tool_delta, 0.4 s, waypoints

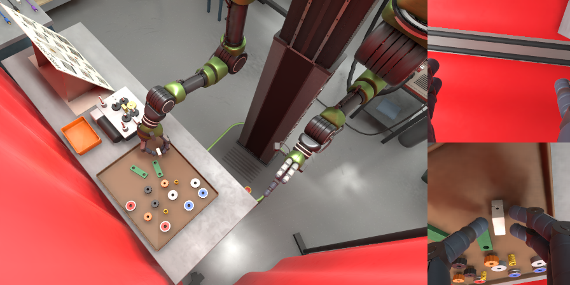R -153 972 422, 17 95 -28, 90 -3 44, 23, tips 0 -21 145, 12 20 146, -12 20 146. L 240 786 235, -66 -7 -74, -5 100 -5, 126, tips 0 75 145, 12 -74 147, -12 -74 147. Base. Camera 1857, 6 90 43, 100 -7 0

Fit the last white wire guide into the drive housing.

R500500500500500500490t500505500i500495500m500495500 L500500500i500500500m500500500
